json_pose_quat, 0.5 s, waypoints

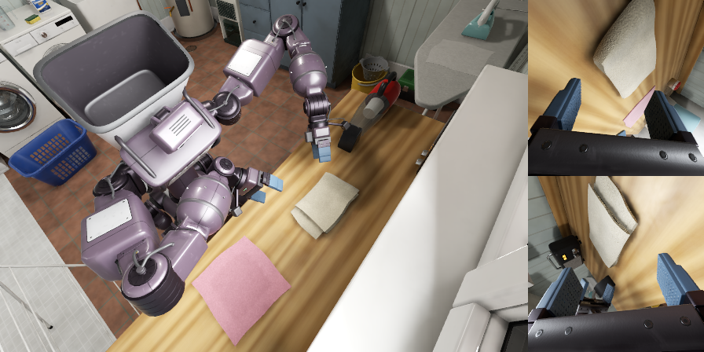R 562 85 108, 66 44 -60, -51 -33 -80, 94. L 611 308 92, 50 -47 -73, 54 -49 69, 80. Camera 879 -204 820, -43 37 -82, 76 64 -11
{"right": {"position": [0.562, 0.085, 0.108], "rotation": [0.393, -0.788, 0.426, -0.207], "gripper": 0.094}, "left": {"position": [0.611, 0.308, 0.092], "rotation": [0.341, 0.851, 0.374, 0.143], "gripper": 0.080}}

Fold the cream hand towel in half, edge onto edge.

{"right": {"position": [0.561, 0.094, 0.106], "rotation": [0.407, -0.787, 0.413, -0.212]}, "left": {"position": [0.604, 0.317, 0.085], "rotation": [0.353, 0.851, 0.360, 0.146]}}
